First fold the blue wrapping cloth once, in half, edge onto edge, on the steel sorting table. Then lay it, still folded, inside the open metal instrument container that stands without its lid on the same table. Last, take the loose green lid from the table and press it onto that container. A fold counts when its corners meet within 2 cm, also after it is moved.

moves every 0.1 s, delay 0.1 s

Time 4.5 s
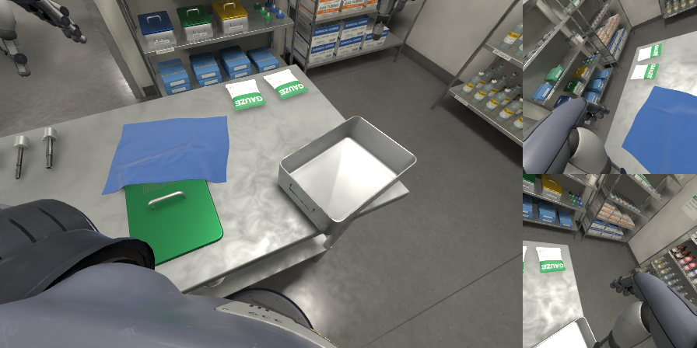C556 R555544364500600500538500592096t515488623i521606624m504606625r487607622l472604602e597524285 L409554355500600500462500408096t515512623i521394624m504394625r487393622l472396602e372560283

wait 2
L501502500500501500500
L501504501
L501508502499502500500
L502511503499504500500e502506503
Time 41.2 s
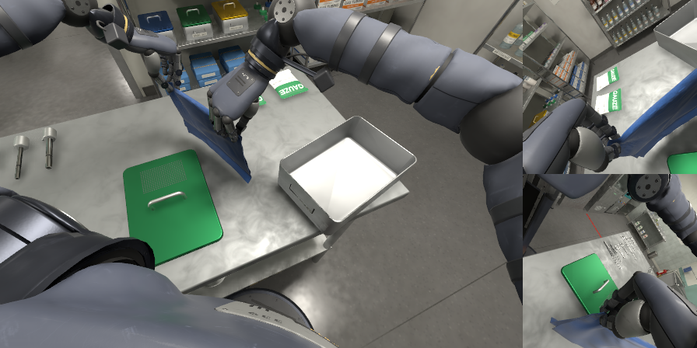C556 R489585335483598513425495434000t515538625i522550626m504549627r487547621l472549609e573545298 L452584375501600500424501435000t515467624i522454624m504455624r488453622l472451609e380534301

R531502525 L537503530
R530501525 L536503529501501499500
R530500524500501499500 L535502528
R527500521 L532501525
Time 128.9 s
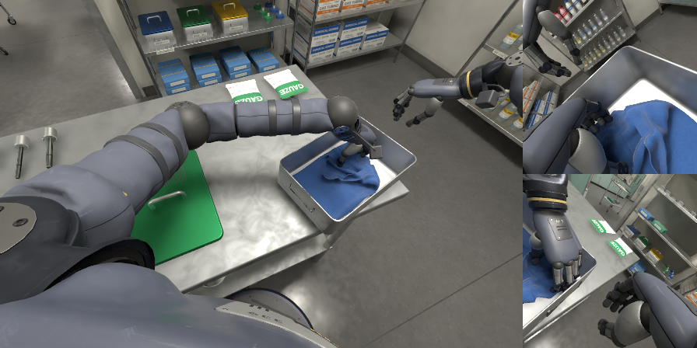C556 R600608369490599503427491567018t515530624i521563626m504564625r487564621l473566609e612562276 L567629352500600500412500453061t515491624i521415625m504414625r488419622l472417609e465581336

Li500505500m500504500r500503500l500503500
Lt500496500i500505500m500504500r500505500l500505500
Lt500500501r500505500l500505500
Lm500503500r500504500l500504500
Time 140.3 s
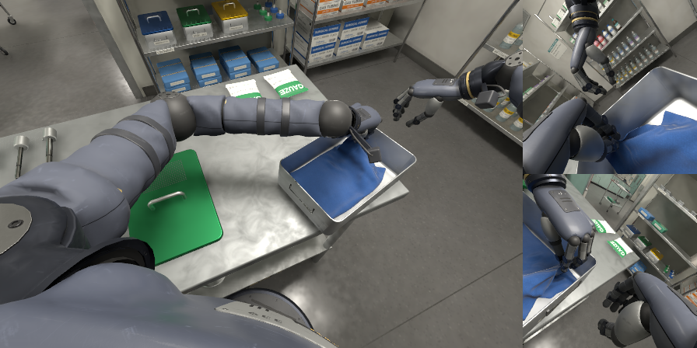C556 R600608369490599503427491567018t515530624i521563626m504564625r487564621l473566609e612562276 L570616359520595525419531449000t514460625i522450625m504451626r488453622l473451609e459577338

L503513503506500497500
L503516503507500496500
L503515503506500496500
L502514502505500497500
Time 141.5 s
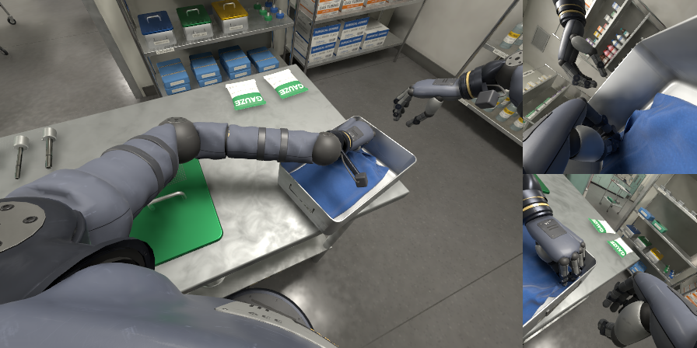C556 R600608369490599503427491567018t515530624i521563626m504564625r487564621l473566609e612562276 L572628361527587541423545455000t514460625i522450625m504451626r488453622l473451609e459588333

L500500500
Lt502485494i498507497m500504497r500498500l499499500
L500499500500500499500t502495497i499499499m500497498r499492500l499495500
Lt501505499i499490500m500488500r500488500l499488500
L499498499501500499500t501509500i500488500m500488500r500485501l501490500
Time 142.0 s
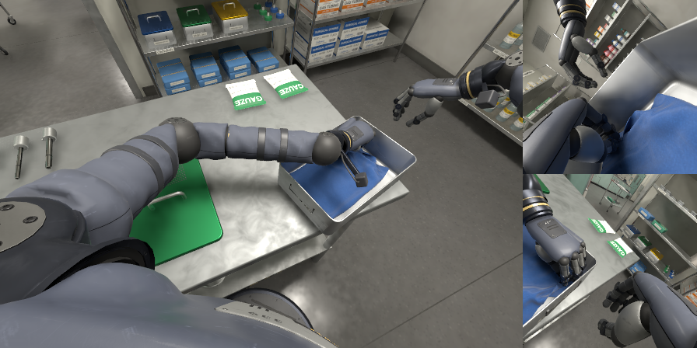C556 R600608369490599503427491567018t515530624i521563626m504564625r487564621l473566609e612562276 L572627361528587541423546455000t514459624i521448625m504449625r487448621l472447609e459589333

L499498499t501511501i500489500m500490500r500491500l500491500
L500497499502499500500t500506501i500495500m500494500l500494500
L500496500t500502500i500499500m500496500
L500496499m500497501
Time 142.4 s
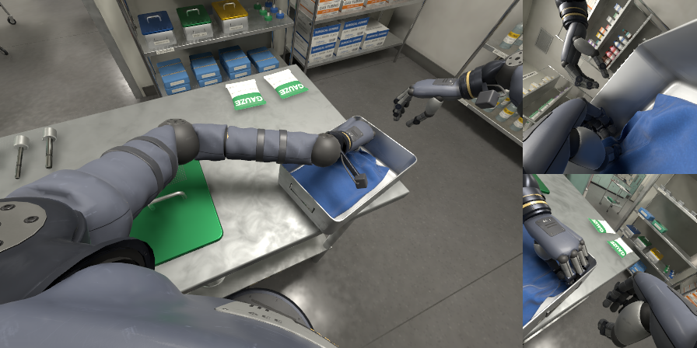C556 R600608369490599503427491567018t515530624i521563626m504564625r487564621l473566609e612562276 L572626361528586543424547455017t515469625i521437625m504438625r487437621l472436609e459589332

L499494500
L499492500
L499488499499500501500m500501500
L499485498498500501500m500502500
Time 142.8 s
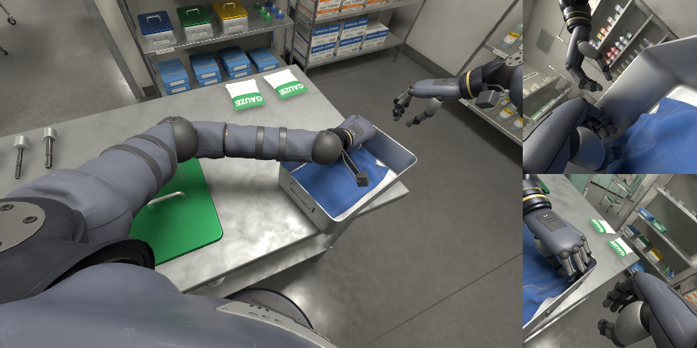C556 R600608369490599503427491567018t515530624i521563626m504564625r487564621l473566609e612562276 L571624361528586543424547455017t515469624i521437625m504436626r487437621l472435609e458588333

L498483496496498501500
L496482494494496503500
L494482492491494505500r500499500e505484507
L493482489489492505500m500499500e508482507
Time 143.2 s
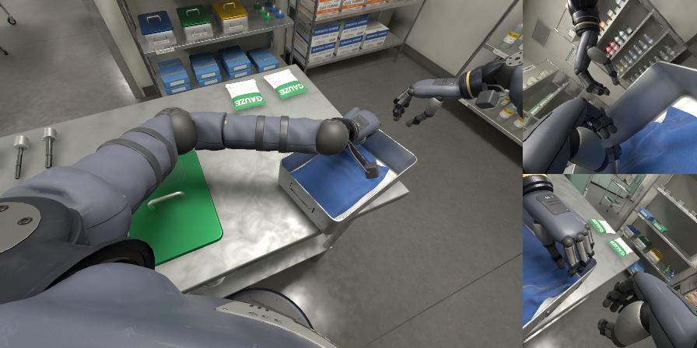C556 R600608369490599503427491567018t515530624i521563626m504564625r487564621l473566609e612562276 L570616359523590537424541449016t515469624i521437625m504438626r487437621l472435609e459584335

L491484486487490505500t500502500i500498500m500498500r500498500l500498500e509487504
L490487485487488505500e510492502
L489490484488487505500t500504500i500497500m500497500r500497500l500497500
L489492484488487505500
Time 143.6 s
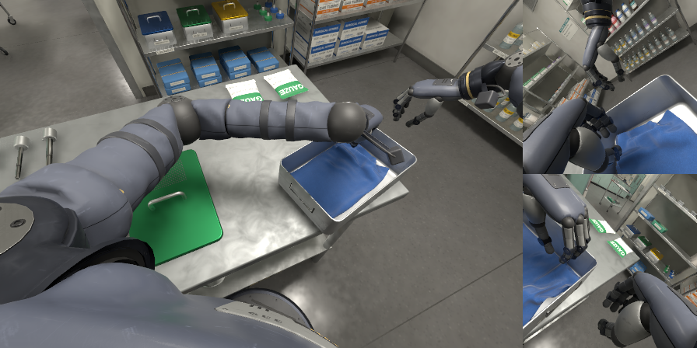C556 R600608369490599503427491567018t515530624i521563626m504564625r487564621l473566609e612562276 L565611353512597523431525432020t515471624i521436625m504436626r487435621l472433609e462579337

L489492484488488505500t500504500i500497500m500496500r500496500l500497500
L489493485488488505500t500502500
L491494487489489504500t500502500i500497500m500497500l500497500
L493495489491491503500
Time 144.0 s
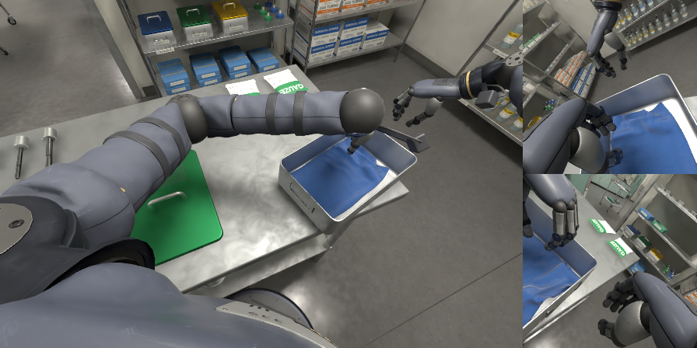C556 R600608369490599503427491567018t515530624i521563626m504564625r487564621l473566609e612562276 L560608345502600507444507417027t515474624i521432625m504432626r487431621l472430609e466578337

L495498493494494502500
L498499497498497501500
hold
hold
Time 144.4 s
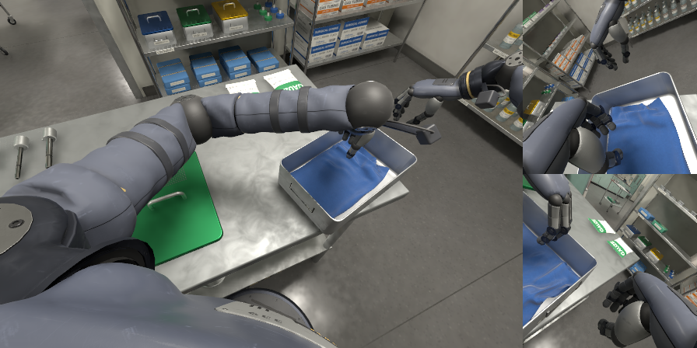C556 R600608369490599503427491567018t515530624i521563626m504564625r487564621l473566609e612562276 L559607343500600500451500413030t515475624i521431625m504430626r487431621l472428609e469578336

hold
R506493496 L495498498499505501500
R513485491500499500500 L490496496498510501500
R521476485 L484493495498515501500
R525471479500498501500 L480491493498518502500
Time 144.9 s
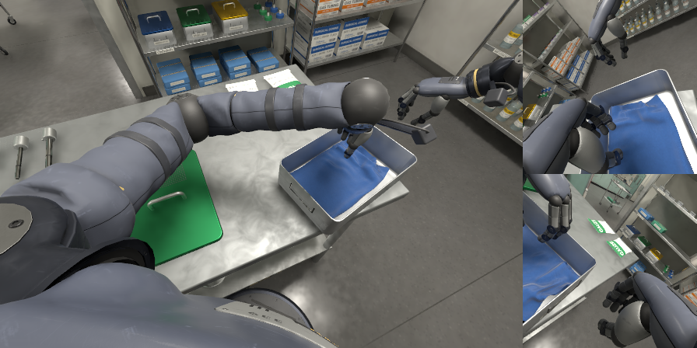C556 R602605367490599503426491567018t515530624i521563626m504564625r487564621l473566609e614560274 L557606342499600499445498417030t515475624i521431625m504430626r487431621l472428609e466577337

R525469472500498501500 L479490492497520502500e472492506
R524471466500498500500 L479491492496521502500
R523472461500498500500 L480491492497521502500
R521473459499498500500 L481491492497519502500
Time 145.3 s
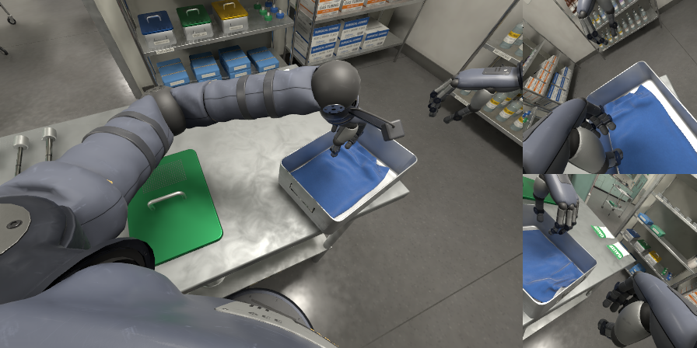C556 R613593356490599503425490565018t515530624i521563626m504564625r487564621l473566609e623556264 L548602339495600496423494436030t515475624i521431625m504430626r487431621l472428609e455575339

R519475459499498500500 L484493494497515502500
R517477462500498500500 L489495496498511501500
R514482470500498501500 L494498498499506501500
R510487479 L498499499
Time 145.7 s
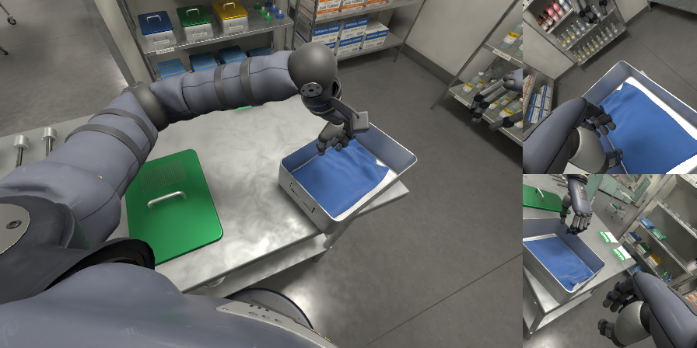C556 R621582339490599503423490563018t515530624i521563626m504564625r487564621l473566609e631552249 L541599336492599494411490456030t515475624i521431625m504430626r487431621l472428609e447573340

R505494489499499500500
L500500501500500500500
R500500501
hold
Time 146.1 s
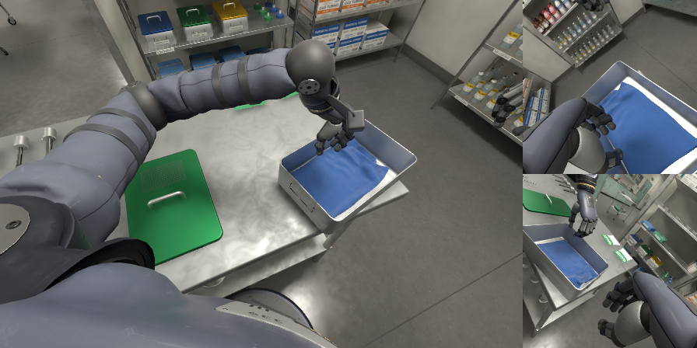C556 R624579333490599503422490562018t515530624i521563626m504564625r487564621l473566609e633551245 L540599336491599494410489458030t515475624i521431625m504430626r487431621l472428609e447573340

hold
L490500497499505499500
L479500496499511499500
L467500494498517499500
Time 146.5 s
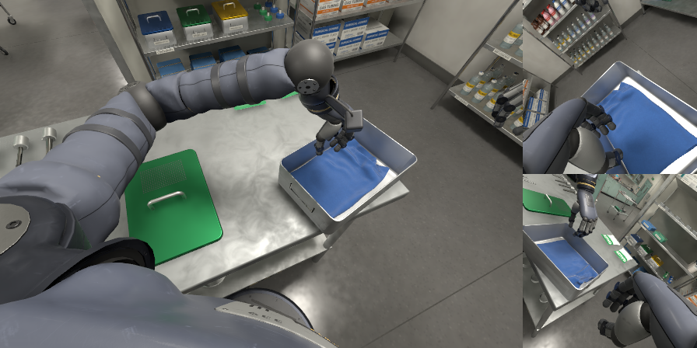C556 R624579333490599502422490562018t515530624i521563626m504564625r487564621l473566609e633551245 L539599336491599494409489460030t515475624i521431625m504430626r487431621l472428609e445573340

L459501492497521498500
L453501491496525498500
L449500491496527498500
R500500499 L447500490496528498500
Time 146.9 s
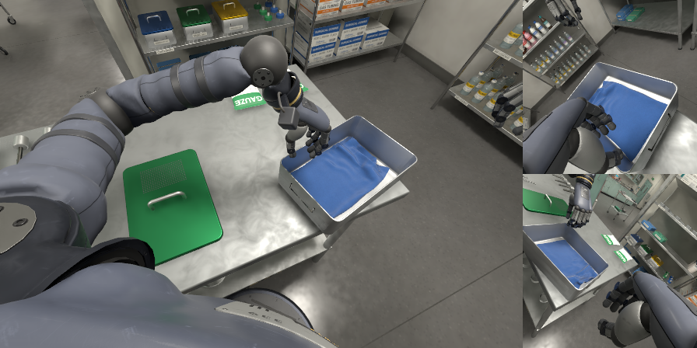C556 R624579333490599502422490562018t515530624i521563626m504564625r487564621l473566609e633551245 L523599333491599493401491489030t515475624i521431625m504430626r487431621l472428609e427574336

L446500490496528498500
L446502490496528498500
L446503489496528498500
L446504489496529498500
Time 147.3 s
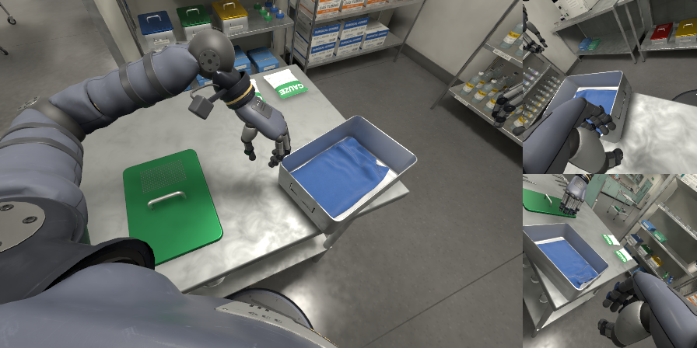C556 R624579333490599502422490562018t515530624i521563626m504564625r487564621l473566609e633551245 L500599329492599492405495530030t515475624i521431625m504430626r487431621l472428609e408572327

L446505490496529498500e471488479
L446507490496528499500
L446509489496528499500
L447511489496528498500
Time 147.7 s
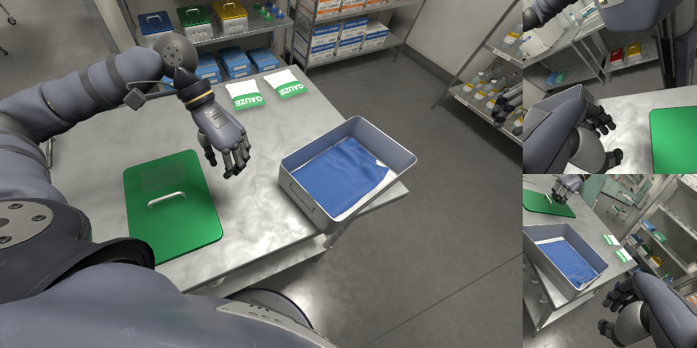C556 R624579333490599502422490562018t515530624i521563626m504564625r487564621l473566609e633551245 L477602324492599490425500566030t515475624i521431625m504430626r487431621l472428609e394567318

L447512489496528498500
L450512490496526499500
L456511491497523499500
L466509493498518500500
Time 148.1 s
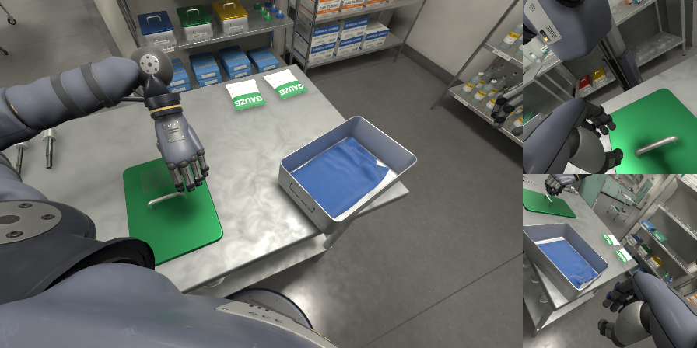C556 R624579333490599502422490562018t515530624i521563626m504564625r487564621l473566609e633551245 L455606320491599489456506590030t515475624i521431625m504430626r487431621l472428609e386562309

L476507495498513500500
L487504497
hold
L500500500500501501500
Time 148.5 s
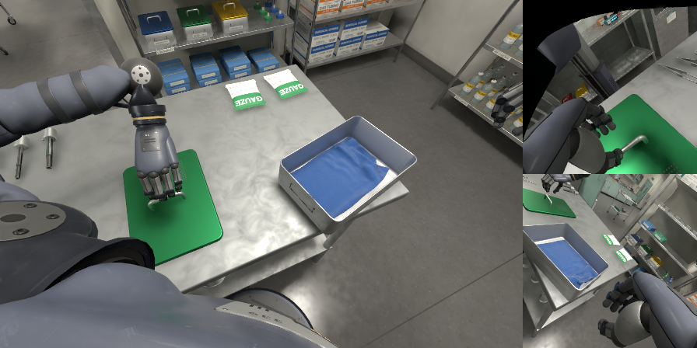C556 R624579333490599502422490562018t515530624i521563626m504564625r487564621l473566609e633551245 L444609318490599488475509596030t515475624i521431625m504430626r487431621l472428609e382559305

hold
hold
L500509501
L500519501
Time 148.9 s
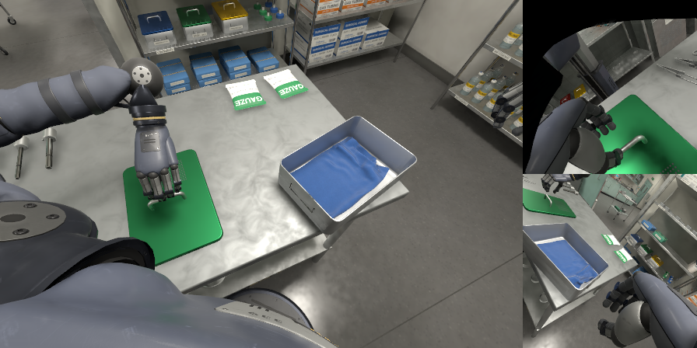C556 R624579333490599502422490562018t515530624i521563626m504564625r487564621l473566609e633551245 L444609318489599488475509597030t515475624i521431625m504430626r487431621l472428609e383560306

L500522500
L500521500
L499519499
L499517498
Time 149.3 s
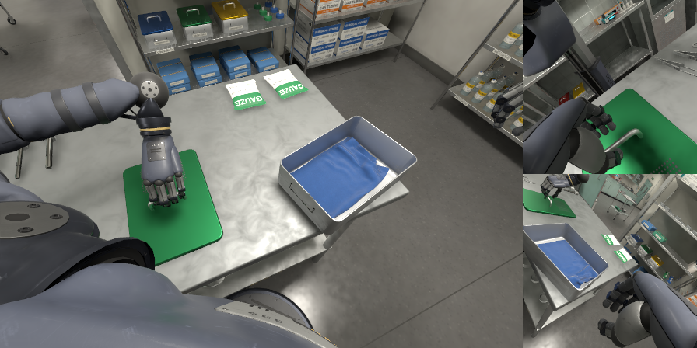C556 R624579333490599502422490562018t515530624i521563626m504564625r487564621l473566609e633551245 L444618318489599488475509597030t515475624i521431625m504430626r487431621l472428609e383562306

L498516498
L498514498
L499508499
hold
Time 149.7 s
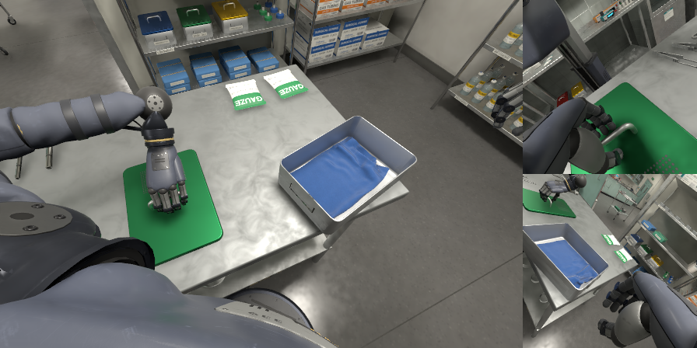C556 R624579333490599502422490562018t515530624i521563626m504564625r487564621l473566609e633551245 L443625317489599488475509597030t515475624i521431625m504430626r487431621l472428609e383564306

hold
hold
Lt500495500i500504500m500506499r500505500l501505500
hold
Lt500495500i500505500m500505500r500505500l500505500
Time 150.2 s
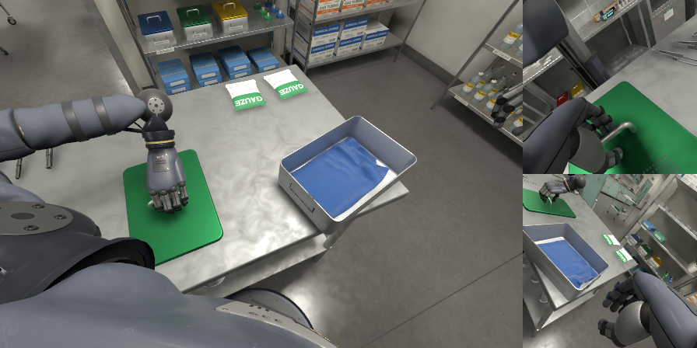C556 R624579333490599502422490562018t515530624i521563626m504564625r487564621l473566609e633551245 L443625317489599488475509597025t515473624i521433625m504434625r487433622l472431609e384564306

Lt500496500i500505500m500504500r500505500l500505500
Lt500496500i500505500m500504500r500505500l500505500
Lt500496500i500505500m500505500r500505500l500506500
Lt500496500i500505500m500505500r500505500l500506500
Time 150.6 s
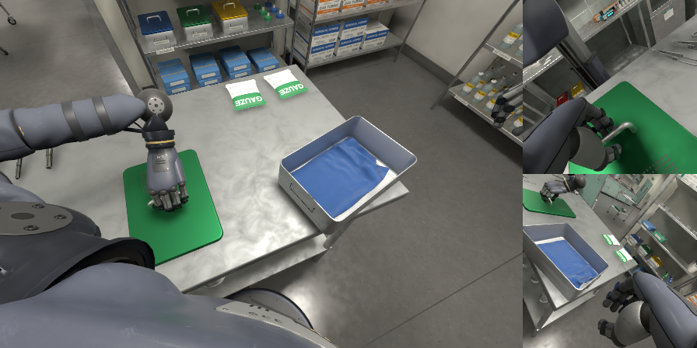C556 R624579333490599502422490562018t515530624i521563626m504564625r487564621l473566609e633551245 L443625317489599488475509597013t515467624i521439625m504439625r487440622l472437609e384564306

Lt500496500i500505500m500505500r500505500l500506500
Lt500496500i500505500m500505500r500505500l500506500
Lt500496500i500505500m500505500r500505500l500505500
Lt500496500i500505500m500505500
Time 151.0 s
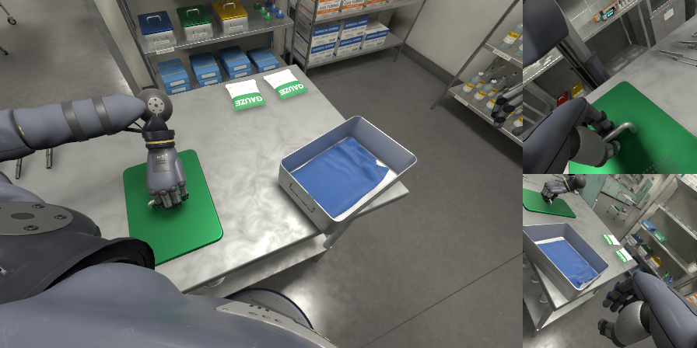C556 R624579333490599502422490562018t515530624i521563626m504564625r487564621l473566609e633551245 L443625317489599488475509597002t515463624i521445626m504446625r487446622l472445610e384564306

Lt500495500
Lt500498499i499503499m500500499r500504500l500504500
Lt501486494i499509496m500502498r500505500
Lt503475488i498515493m501506497
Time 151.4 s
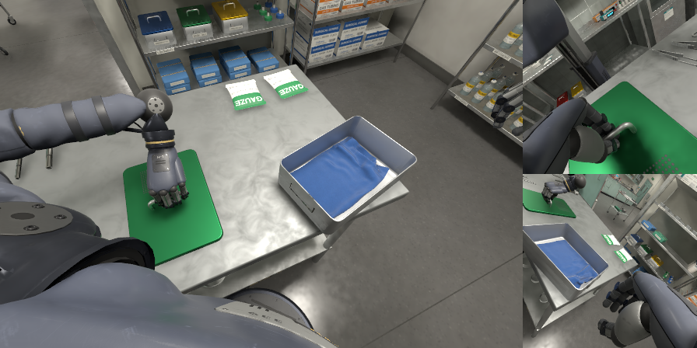C556 R624579333490599502422490562018t515530624i521563626m504564625r487564621l473566609e633551245 L443625317489599488475509597000t515460624i521448626m504449625r487450622l472449610e384564306

L500500500t504470484i498517491m501507496l501503499
Li499517492l502503499
Lt504473486
hold
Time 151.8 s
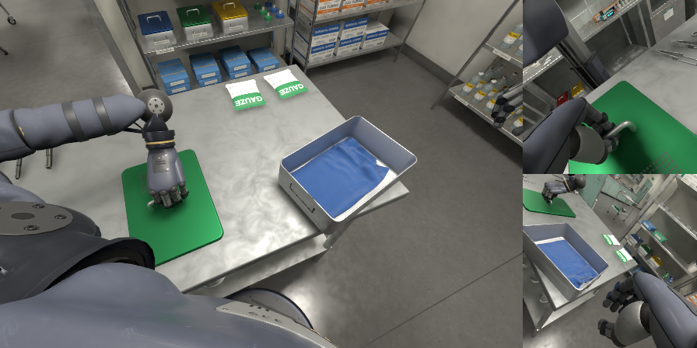C556 R624579333490599502422490562018t515530624i521563626m504564625r487564621l473566609e633551245 L443626317489599488475509597000t516456623i523449625m505452623r487453622l472451610e384564306

Lm500505498
hold
Li497518492
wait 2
L503488500500497500500i499519491
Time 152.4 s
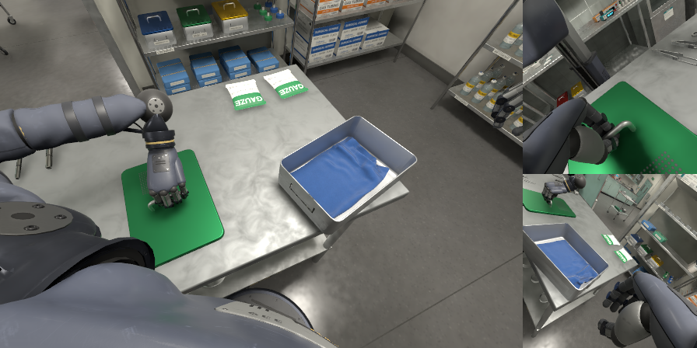C556 R624579333490599502422490562018t515530624i521563626m504564625r487564621l473566609e633551245 L443626317489599488475509597000t515456623i521448625m505452623r487453622l472451610e384564306

L506476501500494500500m500505497
L509467502500492500500
L511463502500491500500
L514462502500490500500
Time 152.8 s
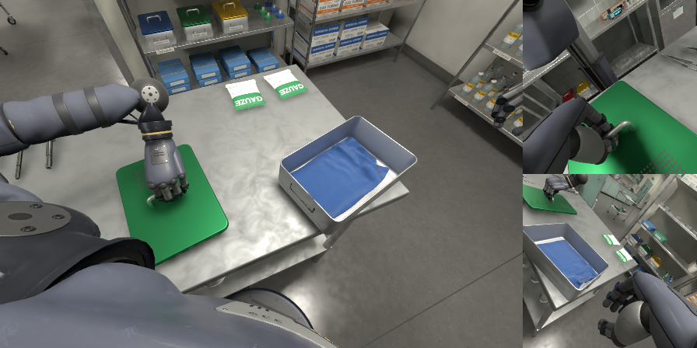C556 R624579333490599502422491562018t515530624i521563626m504564625r487564621l473566609e633551245 L446617318490599487468509594000t515457623i520448625m504452623r487453622l472451609e383562305

L517464503500489500500
L522470504500487500500
L526477505500484500500l501502499
L530483506500482500500e506501509
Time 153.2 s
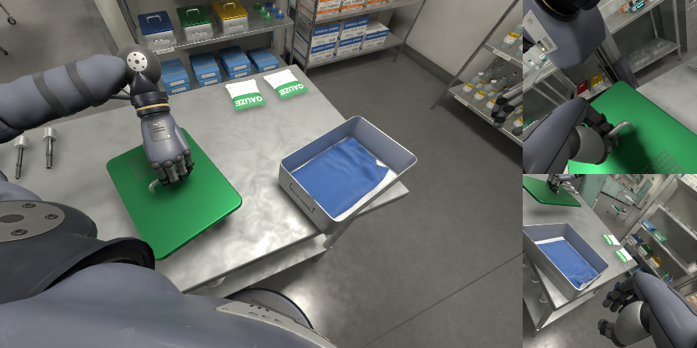C556 R624579333490599502422491562018t515530624i521563626m504564625r487564621l473566609e633551245 L453603319492599486453509588000t515456623i520448625m504452623r487453622l472451609e384560307

L533488506500482500500
L535490506500482500500
L536492506500481500500l501501500
L535493507501481500500
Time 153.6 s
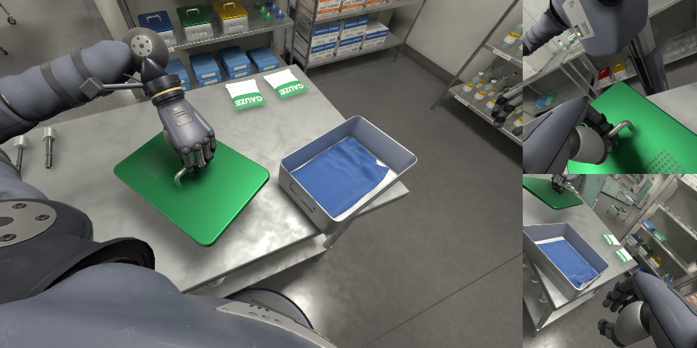C556 R624579333490599502422491562018t515530624i521563626m504564625r487564621l473566609e633551245 L467597321496599484432509573000t515457623i520448625m504452623r487453622l471452609e388562312

L534494506501481499500
L535494506501481499500
L536494507500481500500t503474487
L541495508500481500500l501501499
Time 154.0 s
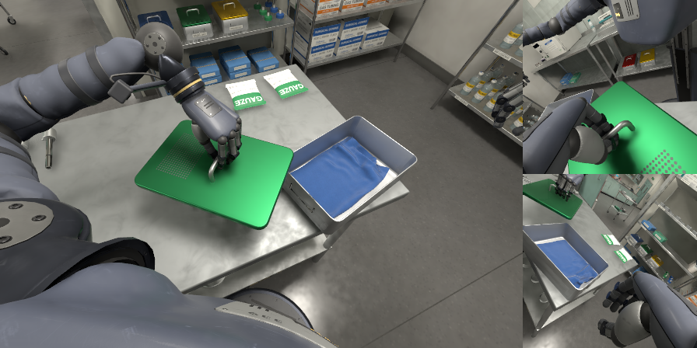C556 R624579333490599502422491562018t515530624i521563626m504564625r487564621l473566609e633551245 L482594324500599484414508551000t515456623i520448625m504452623r487453622l471452610e393565317

L546496509501481500500
L549497509501481500500
L551498509500481499500
L551500509500482499500e535505521
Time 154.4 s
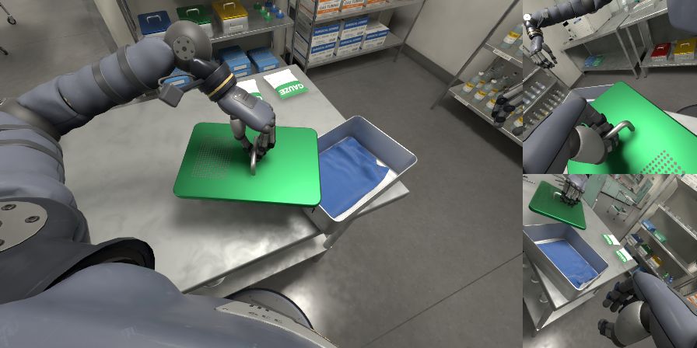C556 R624579333490599502422491562018t515530624i521563626m504564625r487564621l473566609e633551245 L501593328504599485404508525000t515457623i520448625m504453623r487453622l471452609e404570325

L550501509501482500500
L550501509501481500500
L550500509501481500500
L550501509501481500500
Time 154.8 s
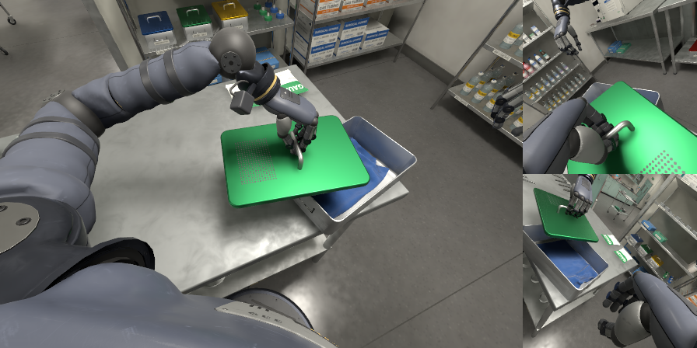C556 R624579333490599502422491562018t515530624i521563626m504564625r487564621l473566609e633551245 L523594331508599487400508499000t515457623i520448625m504453623r487453622l471452609e420572333

L549501509501481500500t502474487
L549501509501481500500
L547501509501481500500
L540501507501484500500
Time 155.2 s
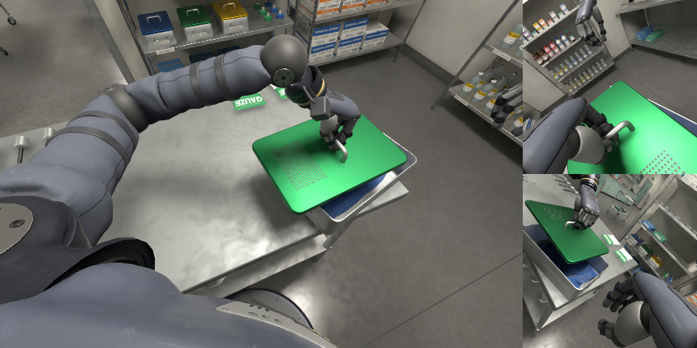C556 R624579333490599502422491562018t515530624i521563626m504564625r487564621l473566609e633551245 L545594335511599489404508472000t515457623i520448625m504453623r487453622l471452609e440573339

L530500506501488500500
L516500504501493500500
L505499502
hold
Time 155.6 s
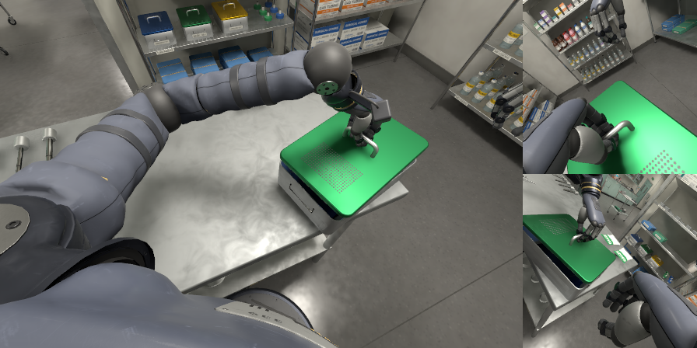C556 R624579333490599502422490562018t515530624i521563626m504564625r487564621l473566609e633551245 L558595337513599492411508455000t515457623i520448625m504453623r487453622l471452609e453574340

hold
hold
hold
L498506498499502499500
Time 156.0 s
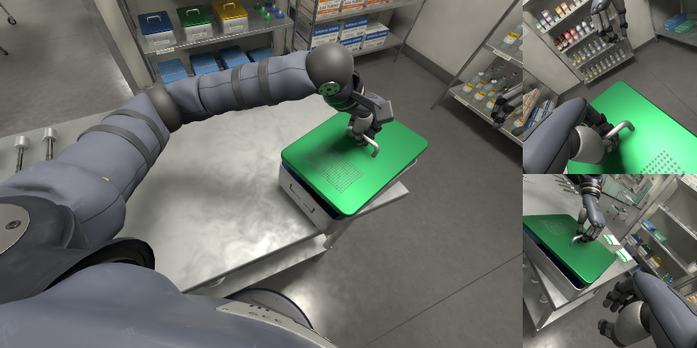C556 R624579333490599502422490562018t515530624i521563626m504564625r487564621l473566609e633551245 L559595338513599493411508455000t515457623i520448625m504453623r487453622l471452609e454574339

L496512497499504499500
L496514498499504499500
L497512499
L499507499
